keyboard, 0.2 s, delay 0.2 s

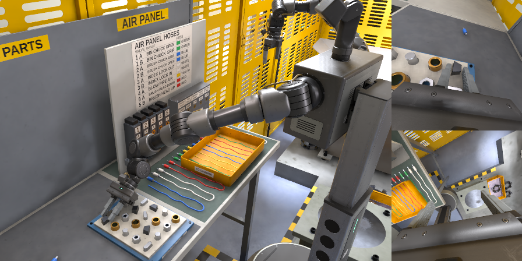R 428 570 1791, 0 100 0, 70 0 71, 110. L -308 893 906, -48 51 -71, -83 0 56, 27. Base. Camera 936, 1 50 87, 100 -2 0

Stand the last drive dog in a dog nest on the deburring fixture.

L> r21 w1 i1 l1
